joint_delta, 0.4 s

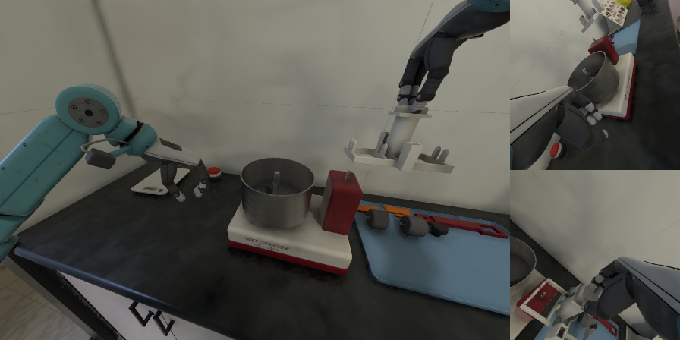R joints 143 44 -84 84 86 -106 51, 527 -289 405, -1 0 -100, 96 -27 0, 21, tips 15 28 124, 21 62 126, 5 64 125. L joints 88 40 -43 105 87 -92 2, 511 152 211, 0 1 -100, -54 84 0, 21, tips 15 -29 124, 21 -65 125, 5 -65 125. Torso joints 222. Base. Head 0 29. Camera 195 0 451, 87 0 -49, 0 -100 0

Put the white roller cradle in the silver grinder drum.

R463324490423485531602479t503522493i500483493m500494498 L497500499498501501499499t500500500i500501500m500501500 T502 B500500500
